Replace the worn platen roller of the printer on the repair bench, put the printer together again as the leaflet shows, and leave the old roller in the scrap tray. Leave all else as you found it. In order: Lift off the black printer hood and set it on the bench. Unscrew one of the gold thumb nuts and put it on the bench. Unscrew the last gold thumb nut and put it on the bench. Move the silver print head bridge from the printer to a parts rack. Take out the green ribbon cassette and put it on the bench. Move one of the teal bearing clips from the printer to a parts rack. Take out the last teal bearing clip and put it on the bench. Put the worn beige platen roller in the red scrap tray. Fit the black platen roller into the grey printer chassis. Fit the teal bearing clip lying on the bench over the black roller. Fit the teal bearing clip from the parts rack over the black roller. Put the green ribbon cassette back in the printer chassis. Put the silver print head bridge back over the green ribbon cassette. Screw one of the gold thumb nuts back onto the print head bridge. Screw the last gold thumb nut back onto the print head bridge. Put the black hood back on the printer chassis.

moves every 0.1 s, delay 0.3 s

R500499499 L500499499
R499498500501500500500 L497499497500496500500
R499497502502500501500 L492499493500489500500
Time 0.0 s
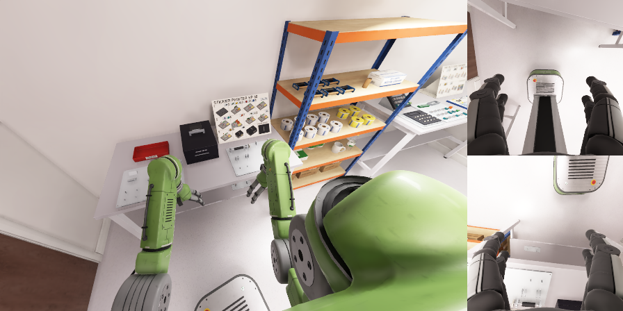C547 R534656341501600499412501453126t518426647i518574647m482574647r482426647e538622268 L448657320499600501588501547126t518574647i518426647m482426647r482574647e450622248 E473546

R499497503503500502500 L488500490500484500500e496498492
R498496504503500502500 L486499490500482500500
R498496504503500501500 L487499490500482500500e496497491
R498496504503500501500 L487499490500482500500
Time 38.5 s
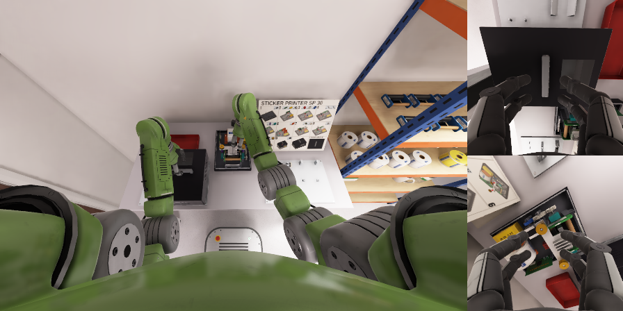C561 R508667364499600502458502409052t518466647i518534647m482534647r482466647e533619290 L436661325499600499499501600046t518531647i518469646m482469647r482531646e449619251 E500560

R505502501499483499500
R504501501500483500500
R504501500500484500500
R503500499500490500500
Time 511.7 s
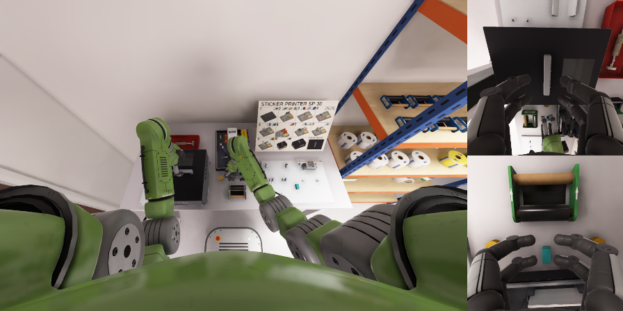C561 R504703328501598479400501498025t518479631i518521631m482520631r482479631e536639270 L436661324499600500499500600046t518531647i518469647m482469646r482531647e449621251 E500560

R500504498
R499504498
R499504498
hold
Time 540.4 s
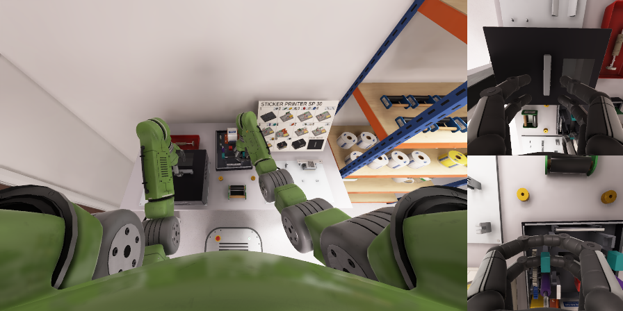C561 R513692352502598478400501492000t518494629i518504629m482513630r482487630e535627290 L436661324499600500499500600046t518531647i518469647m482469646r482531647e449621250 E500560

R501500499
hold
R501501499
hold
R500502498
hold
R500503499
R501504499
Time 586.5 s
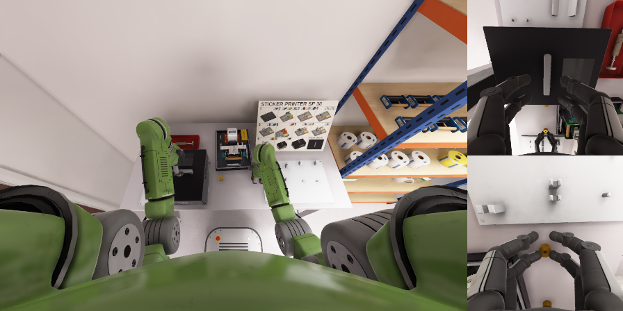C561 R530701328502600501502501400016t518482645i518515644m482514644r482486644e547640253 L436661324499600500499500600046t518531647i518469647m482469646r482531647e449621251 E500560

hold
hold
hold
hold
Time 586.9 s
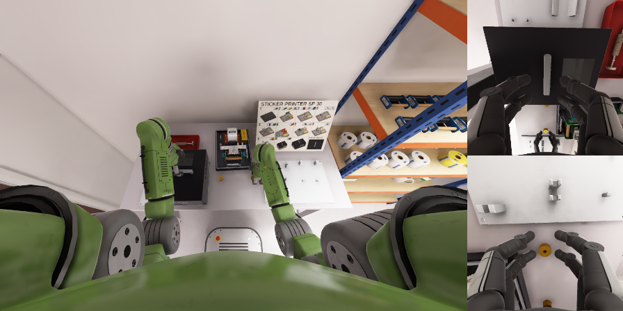C561 R530701328502600501502501400031t518476647i518523647m482524646r482476646e547640253 L436661324499600500499500600046t518531647i518469647m482469646r482531647e449621251 E500560

R501499499
R501500498
hold
R500502498
R500502499
R500503499
hold
R501502499
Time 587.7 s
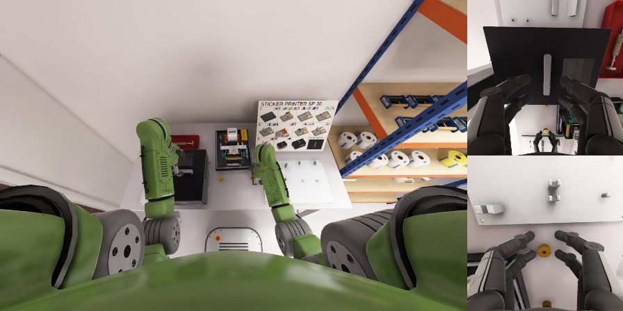C561 R531701328502600501502501400031t518476647i518523647m482524646r482476646e547640252 L436661324499600500499500600046t518531647i518469647m482469646r482531647e449621251 E500560

R501502500
R501503499
hold
hold
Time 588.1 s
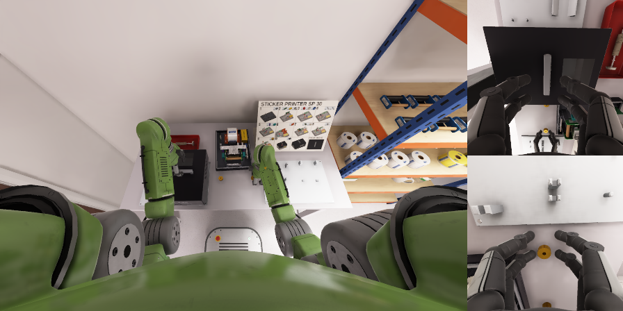C561 R531702328501600501502501400031t518476647i518523647m482524646r482476646e547640252 L436661324499600500499500600046t518531647i518469647m482469646r482531647e449621251 E500560

hold
R500500500
hold
R500501500
R500500500
hold
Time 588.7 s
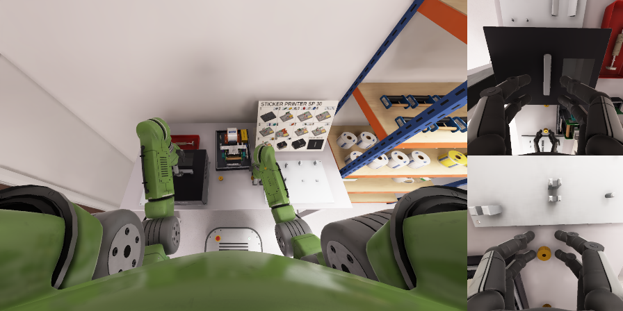C561 R531703328502600501502501400031t518476647i518523647m482524646r482476646e547640253 L436661324499600500499500600046t518531647i518469647m482469646r482531647e449621251 E500560

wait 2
Rm500492501r500508501
hold
Rm500492500r500509500
Rm500492499r500508499
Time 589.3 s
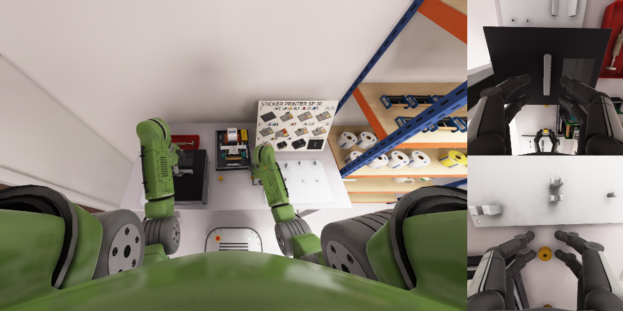C561 R531703328502600501502501400031t518476647i518523647m482524646r482476646e547640253 L436661324499600500499500600046t518531647i518469647m482469646r482531647e449621251 E500560

Rm500489498r500512497
Rr500513496
Rm500487496r500514495
Rm500485495r500515495
hold
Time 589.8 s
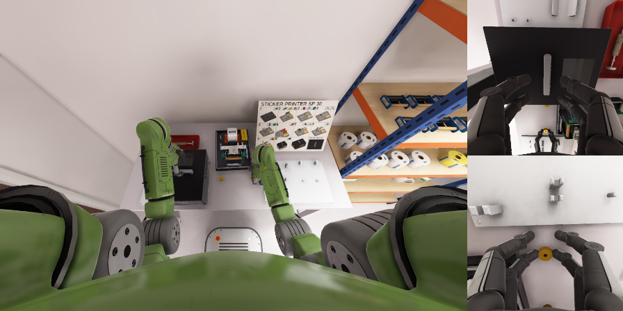C561 R531703328501600501502501400031t518476647i518523647m482518648r482482648e547640253 L436661324499600500499500600046t518531647i518469647m482469646r482531647e449621251 E500560

hold
R500497499
R500494499
R500492499
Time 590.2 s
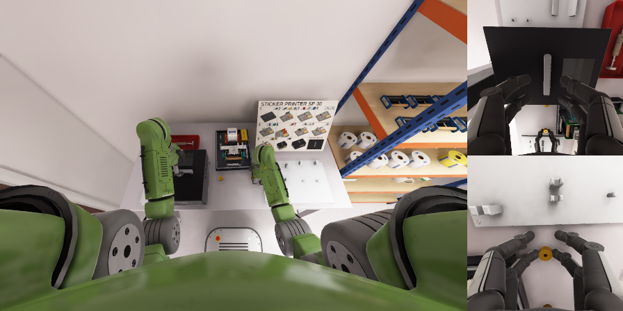C561 R531703328501600501502501400031t518476647i518523647m482518648r482483648e547640253 L436661324499600500499500600046t518531647i518469647m482469646r482531647e449621251 E500560

R501493499
R501495499
hold
hold
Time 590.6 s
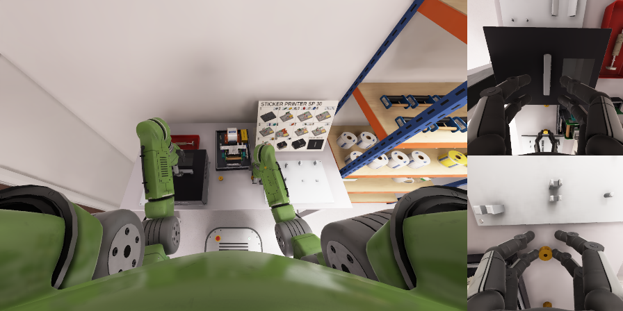C561 R531701328502600501502501400031t518476647i518523647m482518648r482483648e547640253 L436661324499600500499500600046t518531647i518469647m482469646r482531647e449621251 E500560

hold
R499488502500494501500
R498477504500487501500
R498471504500483500500
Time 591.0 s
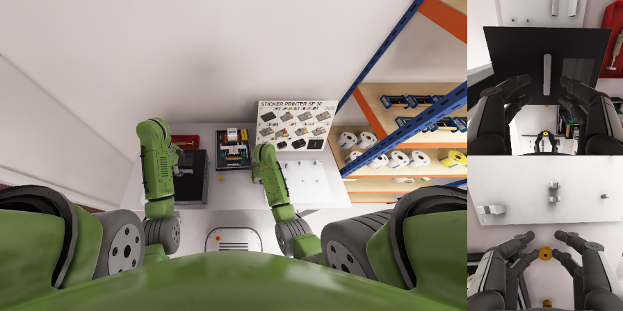C561 R531700328502600501502501400031t518476647i518523647m482518648r482483648e547639253 L436661324499600500499500600046t518531647i518469647m482469646r482531647e449621251 E500560

R497472503500483500500
R496477506500483500500
R496484508499483500500
R495488510499482500500
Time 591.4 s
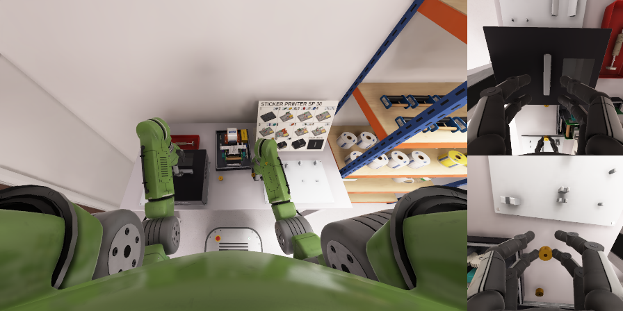C561 R530692330501600501519501402031t518476647i518523647m482518648r482483648e547638254 L436661324499600500499500600046t518531647i518469647m482469646r482531647e449621251 E500560

R494489511500482500500
R493489512500483500500
R494490511500483500500
R494489511500482501500
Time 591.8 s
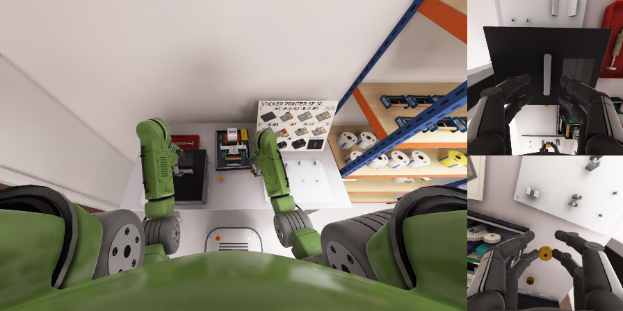C561 R528685333500600501543501410031t518476647i518523647m482518648r482483648e546635259 L436661324499600500499500600046t518531647i518469647m482469646r482531647e449621251 E500560

R495490510500482501500
R495489511501483500500
R495490511501483500500
R495489511501482500500
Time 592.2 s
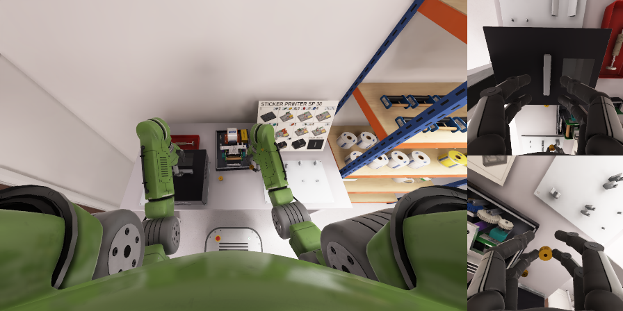C561 R525681338500600500565501424031t518476647i518523647m482518648r482483648e544632264 L436661324499600500499500600046t518531647i518469647m482469646r482531647e449621251 E500560

R495489511500482500500
R494490511500483500500
R494490512500483500500
R494490511500483500500
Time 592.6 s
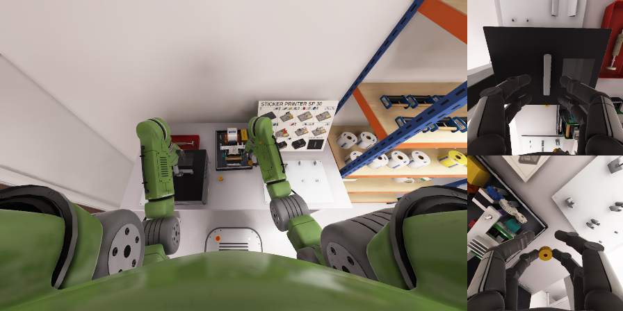C561 R523677343500600501582501442031t518476647i518523647m482518648r482483648e543629269 L436661324499600500499500600046t518531647i518469647m482469646r482531647e449621251 E500560

R494491510501482501500
R494493510501482501500
R495497510500483500500
R495497510500483500500
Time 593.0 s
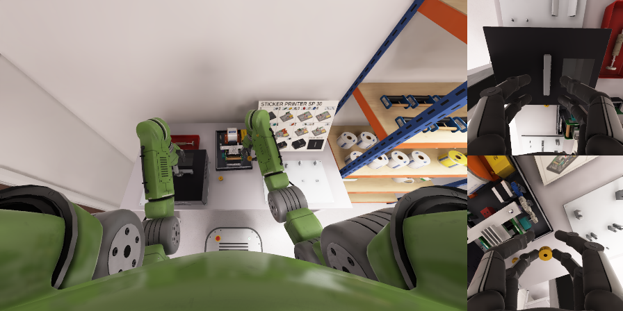C561 R521673348500600501593501464031t518476647i518523647m482518648r482483648e541625275 L436661324499600500499500600046t518531647i518469647m482469646r482531647e449621251 E500560

R495498510501482500500
R494498510501482500500
R494498509500483500500
R494498509500483501500
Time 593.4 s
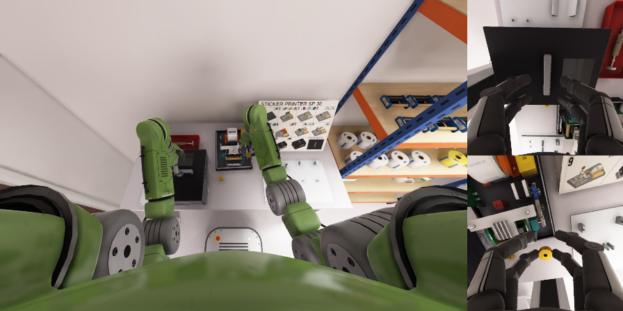C561 R518672353499600500599501489031t518476647i518523647m482518648r482483648e539622279 L436661324499600500499500600046t518531647i518469647m482469646r482531647e449621251 E500560

R494498509501482501500
R494497510501482500500
R494497510500483500500
R494497511500483500500
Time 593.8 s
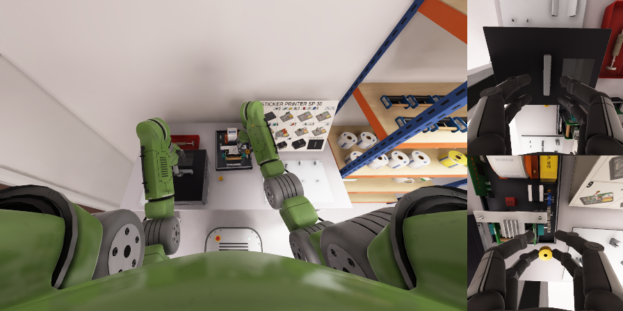C561 R516672357498600500599502514031t518476647i518523647m482518648r482483648e538619283 L436661324499600500499500600046t518531647i518469647m482469646r482531647e449621250 E500560

R495498511501482500500
R495498511501482500500
R496497510501482501500
R495497510500483501500
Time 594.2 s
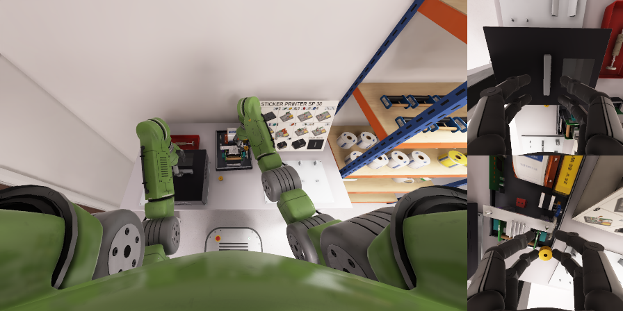C561 R513671362499600500592501538031t518476647i518523647m482518648r482483648e536616288 L436661324499600500499500600046t518531647i518469647m482469646r482531647e449621250 E500560

R496499510500483500500
R495501509501485500500
R496504507501487500500
R497503504500492500500
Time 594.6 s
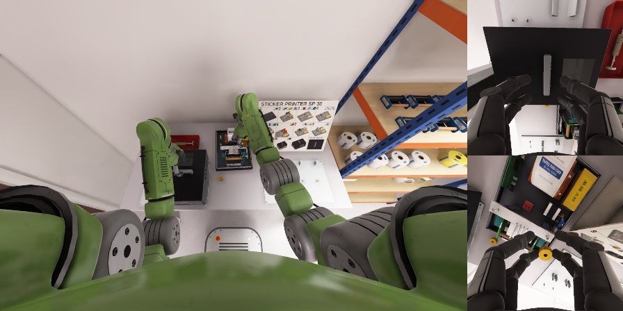C561 R511670366498600500580502560031t518476647i518523647m482518648r482483648e534613292 L436661324499600500499500600046t518531647i518469647m482469646r482531647e449621250 E500560

hold
hold
hold
R501500498
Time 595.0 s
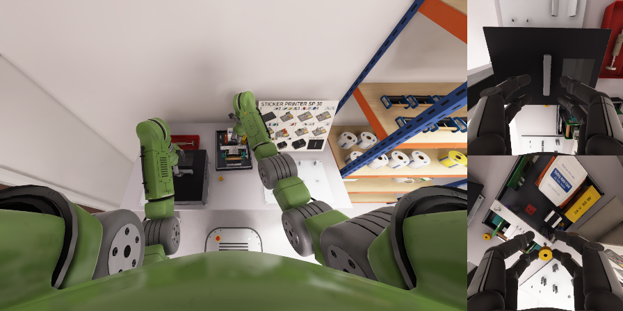C561 R509672369499600499569501572031t518476647i518523647m482518648r482483648e533611296 L436661324499600500499500600046t518531647i518469647m482469646r482531647e449621250 E500560

R501502498
R501504498
R501504499
R501504499
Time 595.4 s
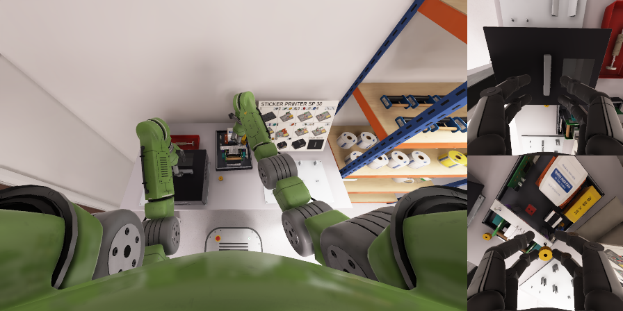C561 R509672369498600500569501572031t518476647i518523647m482518648r482483648e532611296 L436661324499600500499500600046t518531647i518469647m482469646r482531647e449621250 E500560

R501504499
R501503498
R501502498
hold
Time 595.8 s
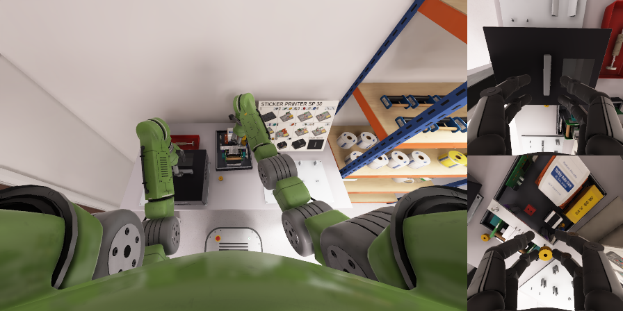C561 R509674369498600500569501572031t518476647i518523647m482518648r482483648e533612296 L436661324499600500499500600046t518531647i518469647m482469646r482531647e449621250 E500560

hold
R500500499
hold
hold
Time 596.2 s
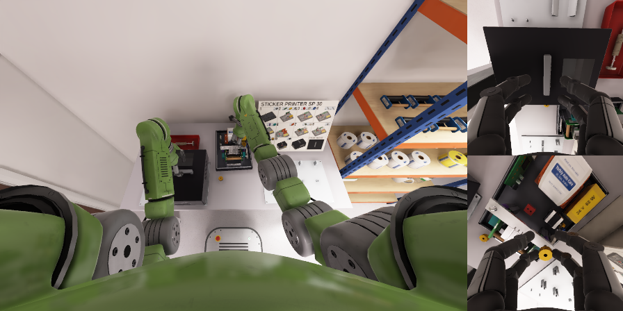C561 R509675369498600500569501572031t518476647i518523647m482518648r482483648e533612296 L436661324499600500499500600046t518531647i518469647m482469646r482531647e449621250 E500560

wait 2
R501499499
hold
R501500499
R500501499
hold
R500501499
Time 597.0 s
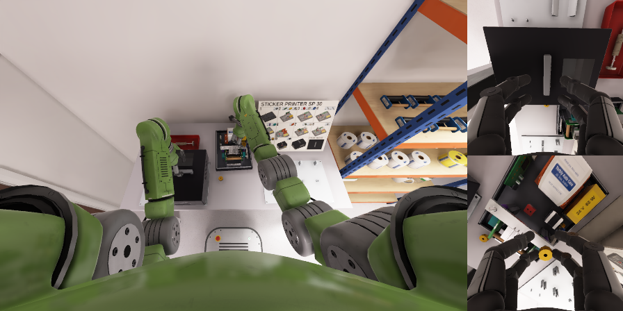C561 R509675369498600500569501572031t518476647i518523647m482518648r482483648e533612296 L436661324499600500499500600046t518531647i518469647m482469646r482531647e449621250 E500560

R501501499
R501501499
R501501499
R501501499
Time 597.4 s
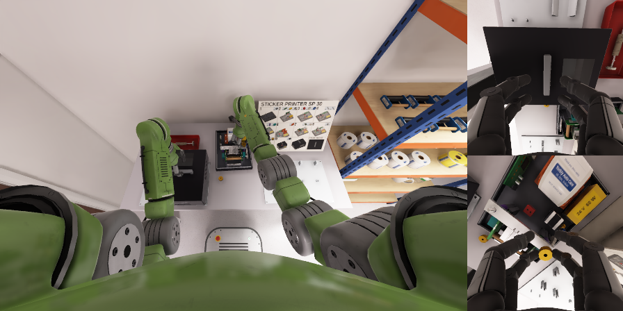C561 R509676369499600500569501572031t518476647i518523647m482518648r482483648e533613296 L436661324499600500499500600046t518531647i518469647m482469646r482531647e449621250 E500560

R501501499
R501501499
hold
R501501499
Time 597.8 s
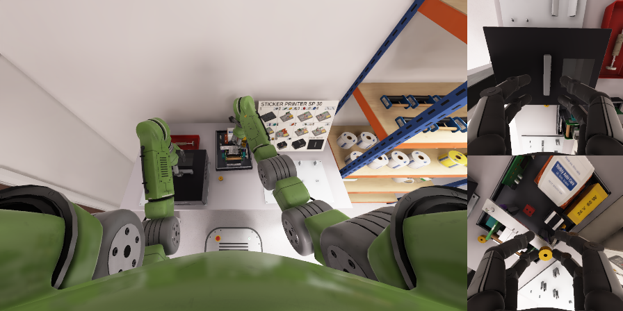C561 R509677369498600500569501572031t518476647i518523647m482518648r482483648e533613296 L436661324499600500499500600046t518531647i518469647m482469646r482531647e449621250 E500560

R501501499
hold
R501500499
hold
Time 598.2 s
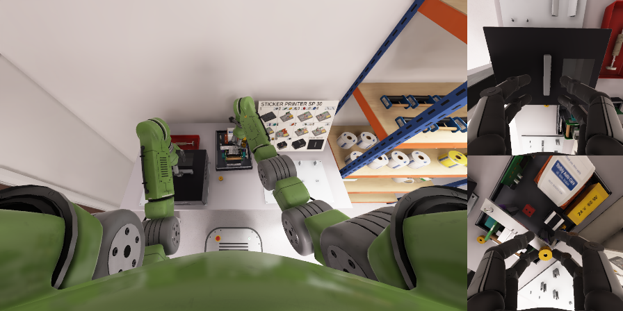C561 R509678369498600500569501572031t518476647i518523647m482518648r482482648e533613296 L436661324499600500499500600046t518531647i518469647m482469646r482531647e449621250 E500560

hold
R501500499500501500500
R502500500500508500500
R502500501500515500500
R503500501500519500500
R503500500500520500500
R503500500501520500500
